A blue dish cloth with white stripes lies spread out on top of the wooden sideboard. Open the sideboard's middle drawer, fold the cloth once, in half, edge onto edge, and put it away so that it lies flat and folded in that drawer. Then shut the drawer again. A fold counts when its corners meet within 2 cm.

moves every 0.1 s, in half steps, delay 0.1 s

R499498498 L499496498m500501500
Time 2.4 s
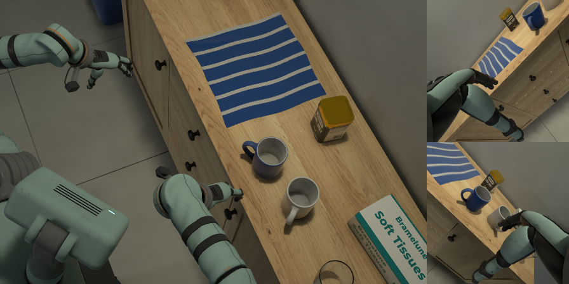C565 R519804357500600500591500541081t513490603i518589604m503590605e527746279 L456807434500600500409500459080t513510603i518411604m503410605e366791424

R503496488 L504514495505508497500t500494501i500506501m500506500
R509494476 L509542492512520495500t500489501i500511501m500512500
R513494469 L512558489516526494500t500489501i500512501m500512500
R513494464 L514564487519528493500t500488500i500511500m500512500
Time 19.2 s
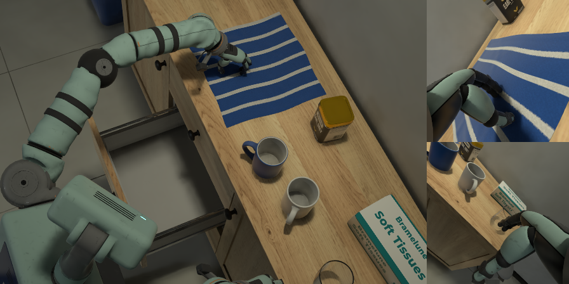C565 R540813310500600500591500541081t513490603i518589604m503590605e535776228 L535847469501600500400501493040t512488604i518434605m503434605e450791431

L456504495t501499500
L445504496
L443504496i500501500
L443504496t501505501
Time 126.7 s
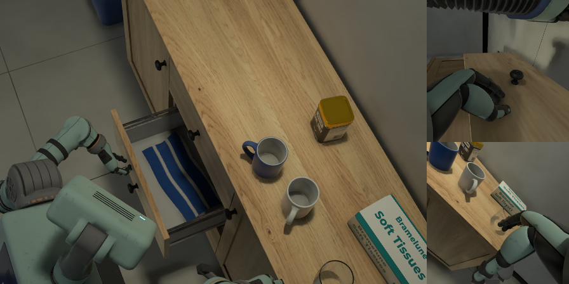C565 R540813311500600500591500541081t513490603i518589604m503590605e535776228 L461929431559577526460500592013t513474604i517447605m504449603e388876383

L592496542m499496503
L592496540m499496503
L594496540
L592496542m499495503
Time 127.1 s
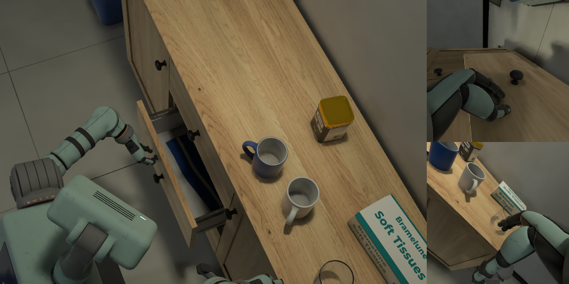C565 R540813311500600500591500541081t513490603i518589604m503590605e535776228 L481929440559577526460500592013t513474604i517447605m503449604e403879394

L583496537m499495503
L574496532m499495503
L558496523m499495503
L543496517
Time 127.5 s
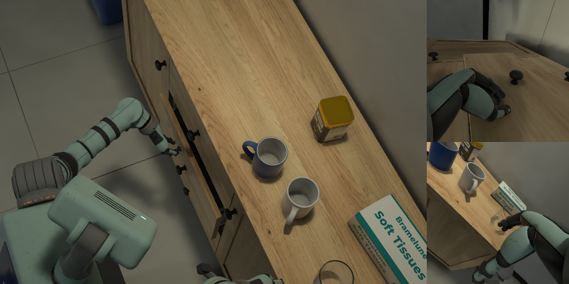C565 R540813311500600500591500541081t513490603i518589604m503590605e535776228 L498929448559577526460500592013t513474604i517447605m503449605e419877403

L535496515m500494502
L531496513
L522496509
hold
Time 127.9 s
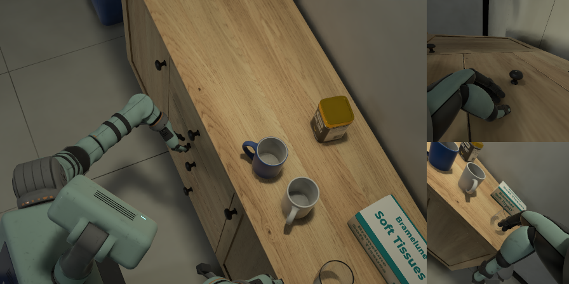C565 R540813311500600500591500541081t513490603i518589604m503590605e535776228 L504929450559577526460500592013t513474604i517447605m504448605e427874407

L510496503m499493503
hold
L504494501t500503500i500497500m498489503
L481484494t500509500i500491500m497482503e483508489
L456472485t500514500i500486500m497476501
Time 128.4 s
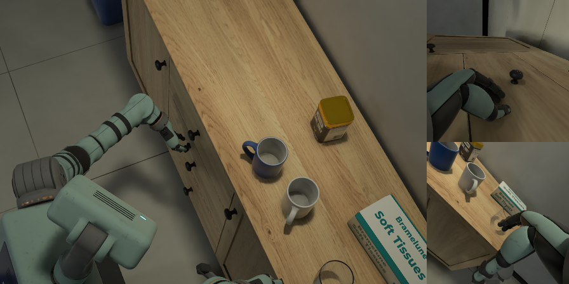C565 R540813311500600500591500541081t513490603i518589604m503590605e535776228 L504928451559577526460500592014t513475604i517447605m504448605e427874407

L439468480t500517500i500483500m499481498
L435468479t500518500i500482500m501487498
L435470481t500519500i500482500m502489499
L437470481t500517500i500483499m501488500
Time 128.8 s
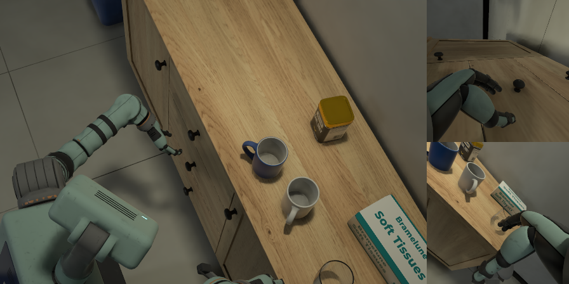C565 R540813311500600500591500541081t513490603i518589604m503590605e535776228 L493922447558577527459499591053t513492605i518429606m502423605e414877403

L435468479t500513499
L435468479i500494499
L437468481e447492480
L441470482
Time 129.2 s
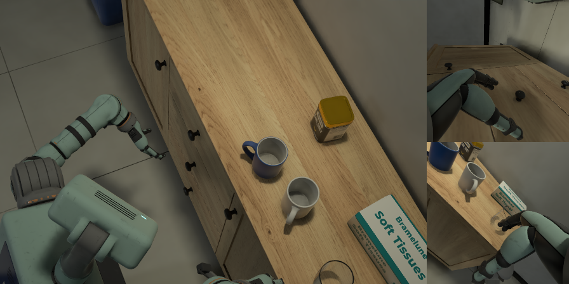C565 R540813311500600500591500541081t513490603i518589604m503590605e535776228 L479916443558577527459499591080t512509604i518412604m503411606e399875399

L462482487
hold
hold
hold
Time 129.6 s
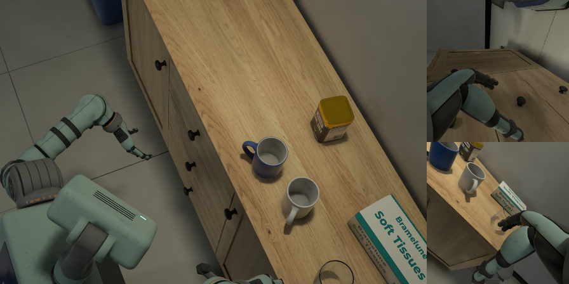C565 R540813311500600500591500541081t513490603i518589604m503590605e535776228 L471912441559577527459500591080t513510603i518412605m503411605e392874396

L498496499
hold
hold
hold
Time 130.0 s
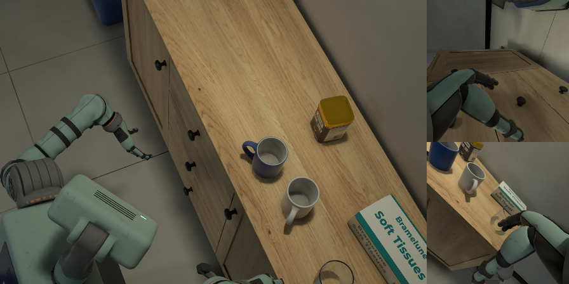C565 R540813311500600500591500541081t513490603i518589604m503590605e535776228 L471912441559577526459500591080t513510603i518412605m503411605e392874396

hold
hold
hold
hold
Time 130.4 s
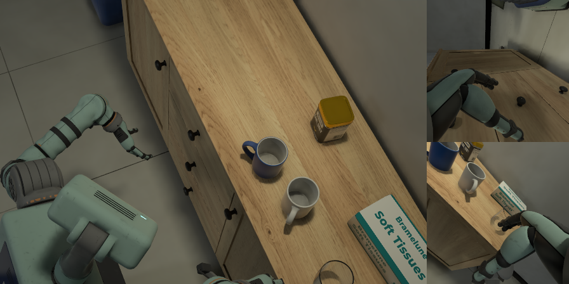C565 R540813311500600500591500541081t513490603i518589604m503590605e535776228 L471912441559577526459500591080t513510603i518412605m503411605e392874396

done
